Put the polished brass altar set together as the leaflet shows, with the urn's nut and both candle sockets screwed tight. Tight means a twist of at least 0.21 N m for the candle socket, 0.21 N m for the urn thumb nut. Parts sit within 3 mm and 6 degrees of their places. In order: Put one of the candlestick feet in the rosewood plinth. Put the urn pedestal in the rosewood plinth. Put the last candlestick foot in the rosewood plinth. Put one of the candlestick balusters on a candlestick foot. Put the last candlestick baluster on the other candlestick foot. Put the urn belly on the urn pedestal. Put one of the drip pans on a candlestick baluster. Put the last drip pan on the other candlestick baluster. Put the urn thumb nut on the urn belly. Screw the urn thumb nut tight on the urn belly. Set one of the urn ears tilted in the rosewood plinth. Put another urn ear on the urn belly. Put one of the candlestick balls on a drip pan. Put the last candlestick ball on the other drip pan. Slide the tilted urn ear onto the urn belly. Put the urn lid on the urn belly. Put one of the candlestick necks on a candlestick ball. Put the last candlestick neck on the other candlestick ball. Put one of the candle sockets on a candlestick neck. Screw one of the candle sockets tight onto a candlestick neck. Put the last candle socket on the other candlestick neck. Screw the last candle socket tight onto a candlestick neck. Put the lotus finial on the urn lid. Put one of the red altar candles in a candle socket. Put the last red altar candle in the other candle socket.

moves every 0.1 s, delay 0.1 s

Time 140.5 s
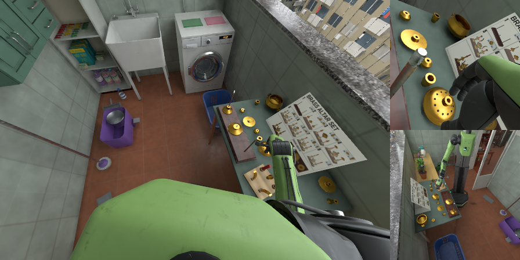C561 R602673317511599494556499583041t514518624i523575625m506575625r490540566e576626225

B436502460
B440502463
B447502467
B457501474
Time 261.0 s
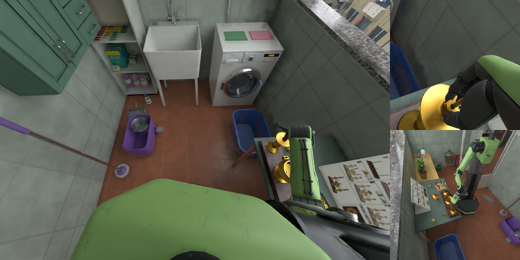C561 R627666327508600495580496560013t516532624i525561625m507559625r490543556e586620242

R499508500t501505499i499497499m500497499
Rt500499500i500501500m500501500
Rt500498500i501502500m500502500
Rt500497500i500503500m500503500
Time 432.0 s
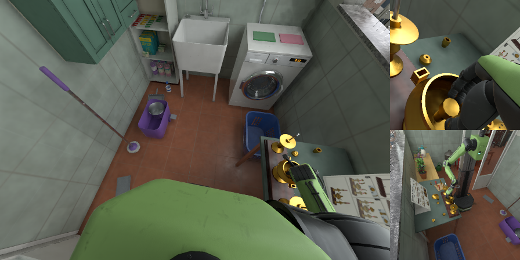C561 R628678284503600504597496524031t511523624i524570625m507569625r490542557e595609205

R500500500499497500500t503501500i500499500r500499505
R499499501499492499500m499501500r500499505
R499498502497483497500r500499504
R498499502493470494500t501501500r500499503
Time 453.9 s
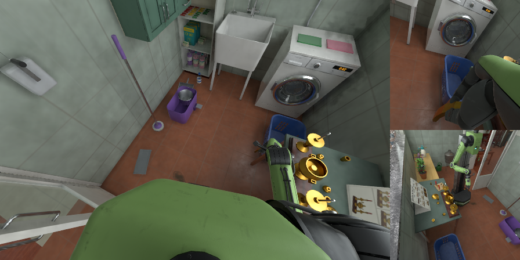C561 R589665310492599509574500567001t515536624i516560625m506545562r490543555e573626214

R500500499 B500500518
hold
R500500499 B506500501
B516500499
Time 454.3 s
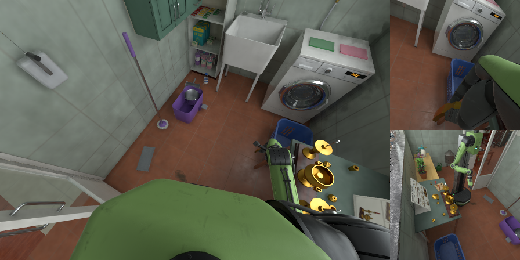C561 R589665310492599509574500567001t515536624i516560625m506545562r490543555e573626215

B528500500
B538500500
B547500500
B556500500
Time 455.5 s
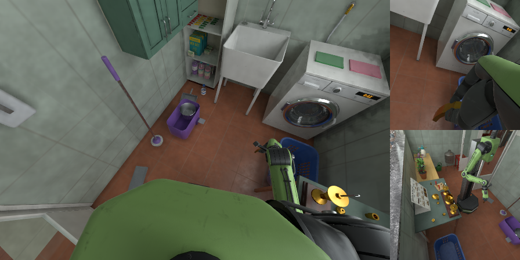C561 R589665310492599509574500567001t515536624i516560625m506545562r490543555e573626211

B541500500
B530500500
B518500500
hold
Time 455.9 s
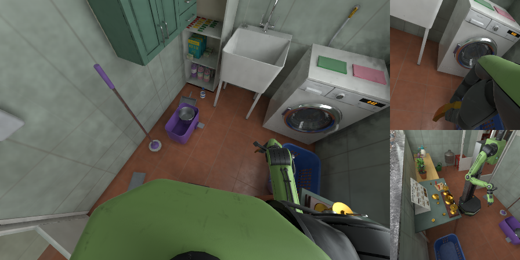C562 R589665310492599509574500567001t515536624i516560625m506545562r490543555e573626213

B501500495
B499500487
B500500476
R501500501 B500500466
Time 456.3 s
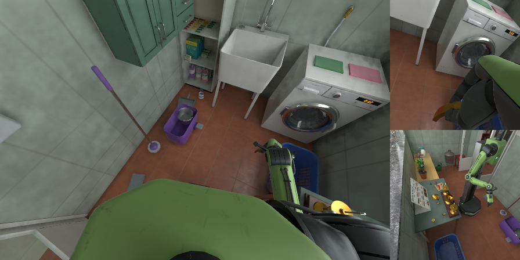C561 R589665310492599509574500567001t515536624i516560625m506545562r490543555e574626216

R501500500 B500500457
B500500450
B500500443
B500500435
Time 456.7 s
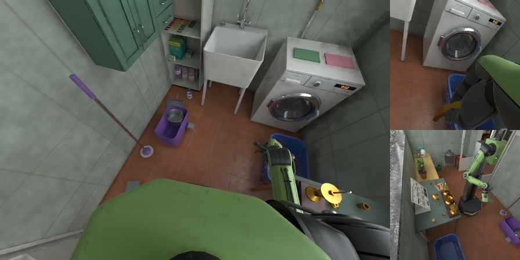C561 R589665310492599509574500567001t515536624i516560625m506545562r490543555e574626216

R500500500 B500500429
B500500425
B500500421
B500500418
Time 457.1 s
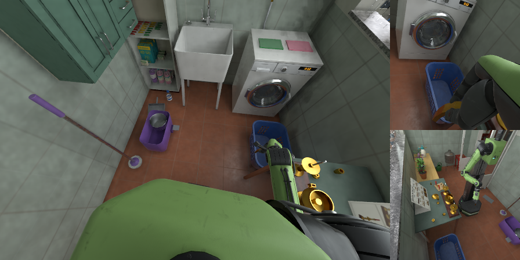C561 R589665310492599509574500567001t515536624i516560625m506545562r490543555e574626217

R500500499 B500500416
B500500415
B500500415
B500500417
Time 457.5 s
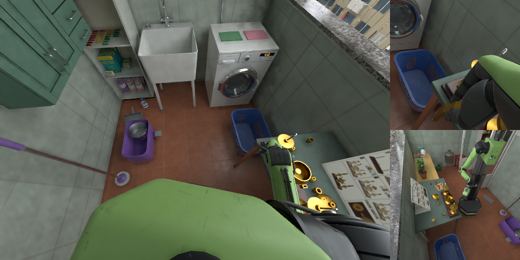C561 R589665310492599509574500567001t515536624i516560625m506545562r490543555e574625217

R500499500 B500500419
B500500423
B500500428
B500500434
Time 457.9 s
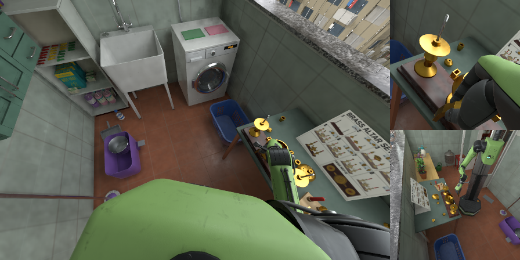C561 R589665310492599509574500567001t515536624i516560625m506545562r490543555e574625216

B500500441
B500500448
B500500456
R500500501 B500500464
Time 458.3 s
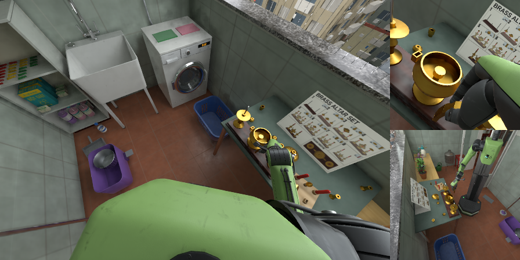C561 R589665310492599509574500567001t515536624i516560625m506545562r490543555e574625216

B500500474
R499499501 B500500483
R499499501
hold
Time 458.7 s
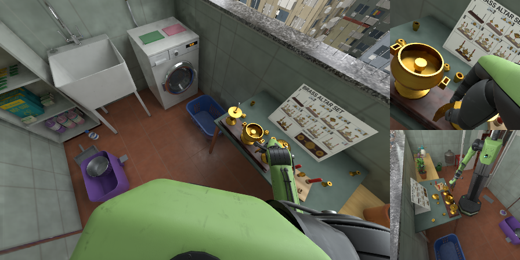C561 R589665310492599509574500567001t515536624i516560625m506545562r490543555e573626215

Rt507539478
hold
hold
R503493504499502500500
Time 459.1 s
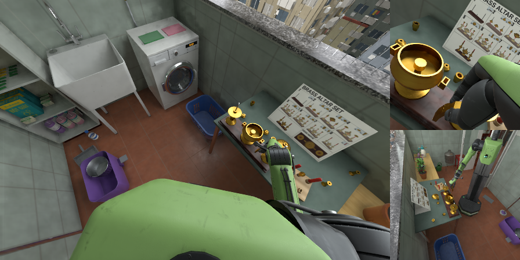C561 R589665310492599509574500567001t516536624i516560625m506545562r490543555e573626215

R506486510499505500500
R511483518499507500500
R515483522500508500500
R518479523500508500500
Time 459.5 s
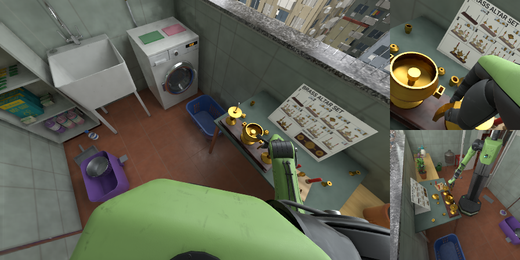C561 R592660315492599508579501562001t516536624i516560625m506545562r490543555e575626221

R520477523501508499500
R520490522500505499500
R518508520
R511519512500499500500
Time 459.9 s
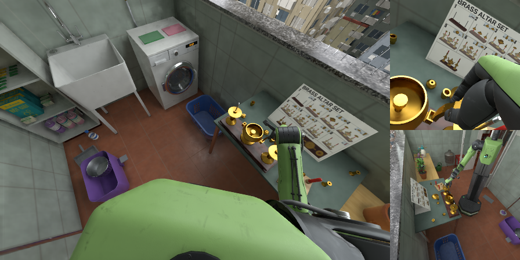C561 R600654325494599509584500554001t516536624i516560625m506545562r490543555e578625233

R505520504501498500500
R501512500
R500504499
hold
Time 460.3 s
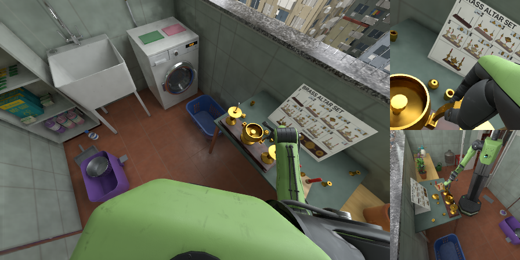C561 R602661327493599510583500556001t516536624i516560625m506545562r490543555e577626235

hold
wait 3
R500499500
hold
hold
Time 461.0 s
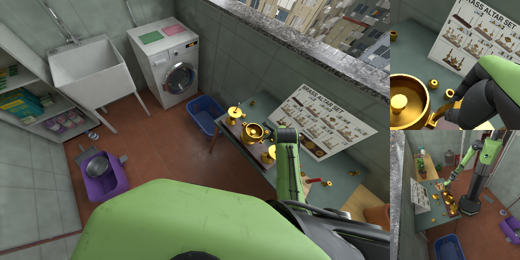C561 R602661327493599510583500556001t516536624i516560625m506545562r490543555e577626235

R500502499500498499500
R500505499500497498500
R500506499500498499500
R500505500
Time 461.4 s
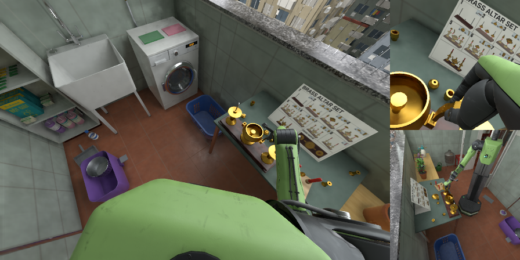C561 R603662327494599510581499558001t516536624i516560625m506545562r490543555e577626234

R500504500
R500505500500500500500
R499505500t505539478
R499504500
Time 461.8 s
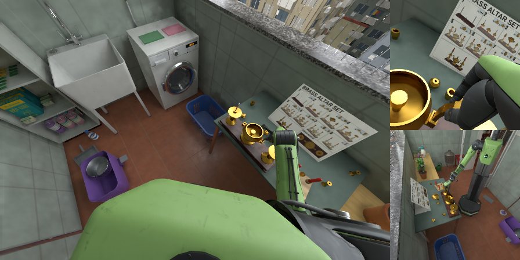C561 R603664327494599510581499558001t516536624i516560625m506545562r490543555e577626234

R500501500500500500500
R500501500
hold
hold
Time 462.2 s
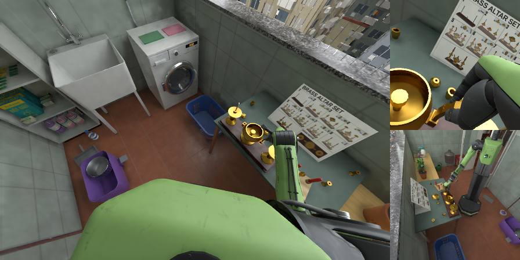C561 R603664327494599510581499558001t516536624i516560625m506545562r490543555e577626234

R500504500
R500507500
R500510499500500501500t505538479i509458473
R500512499
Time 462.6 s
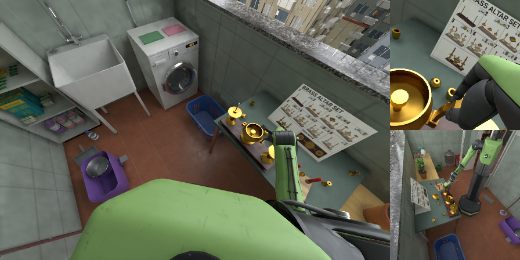C561 R603665327494599511581499559000t515538623i516561626m506545562r490543555e577626234

Rt506534481i510455472
R500509499
hold
Rt505532483
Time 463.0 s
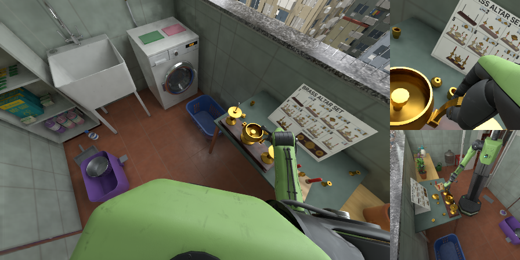C561 R603667327493599511581499559000t515540622i515562626m506545562r490543555e576626234

Rt503525488i507463481
Rt501509497i502486496
Rt500499500i500501500
Rt500499500i499502500
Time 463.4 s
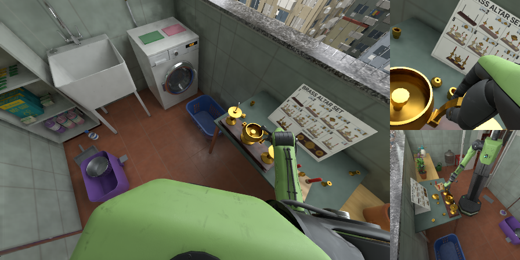C561 R603667327493599511581499559001t515538623i515563626m506545562r490543555e577626234

Rt500497500i500502500
Rt500497500i500503500
Rt500488501i500506500m500501504r500498505
Ri500505499m500499507r500499505
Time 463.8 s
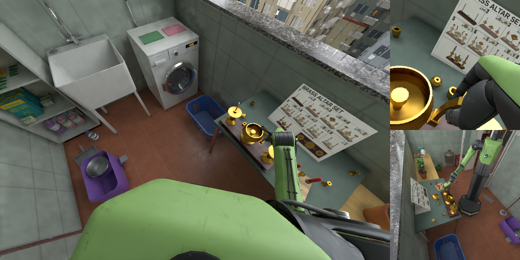C561 R603667327493599511581499559006t515535623i515567626m506545562r490543556e576626234

Ri500501499m500498511r500500507
Rt500496501m500499508r500499506
R499499500i500498500m500500504
R499492500500501500500m500500502r500499503
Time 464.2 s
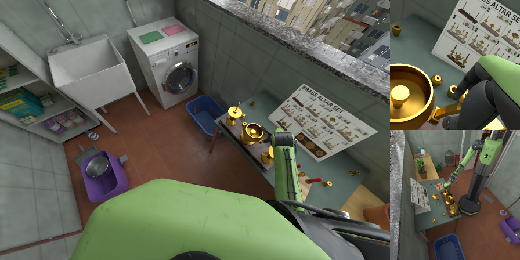C561 R603668327493599510581500559017t515525624i515570625m507544573r490541564e576626233

R501484500500502499500
R505481504499502499500r500500501
R508483510498502499500
R513490519498501499500
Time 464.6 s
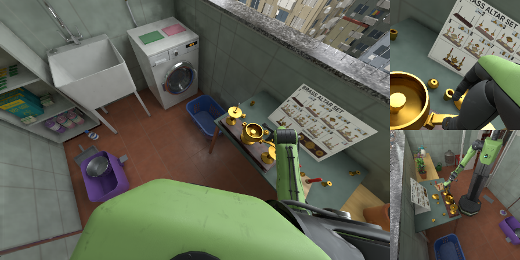C561 R604662328494599510583499556017t515524624i515569625m507543574r490541566e578626235

R517498524498499498500
R518503525498498498500
R516505521499497498500
R509504513
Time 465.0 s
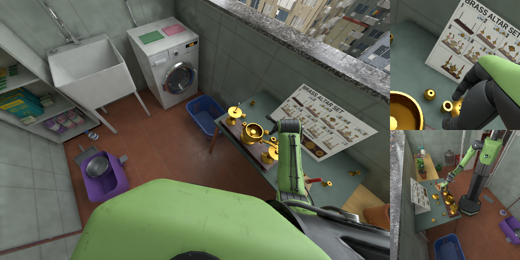C561 R611661337496600506582500558017t515524624i515569625m507543574r490540566e579624245

hold
R500499500500500500500
R500499499
hold
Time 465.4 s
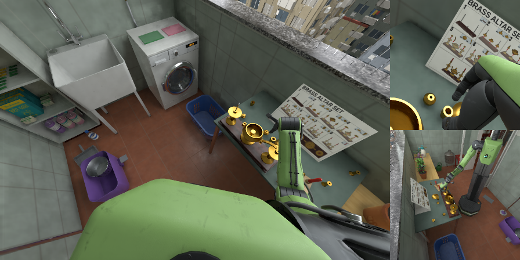C561 R612662339496600506581499559017t515524624i515569625m507543574r490540566e579623249

B500500509
B500500525
B500500544
R498500501 B500500558
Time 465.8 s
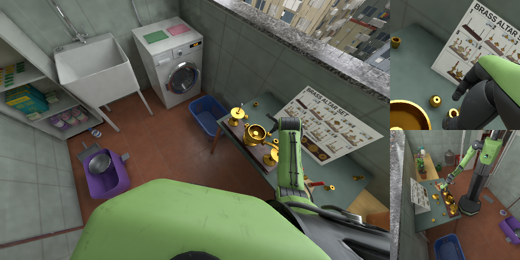C561 R612662339496600506581499559017t515524624i515569625m507543574r490540566e579623248

R498500502 B500500566
B500500566
B500500561
B500500550
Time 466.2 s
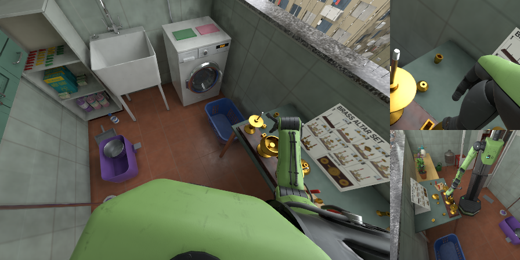C561 R612662339496600506581499559017t515524624i515569625m507543574r490540566e579623247

B500500534
R501500499 B499500516
R501500498 B494500503
R501500498 B483500498
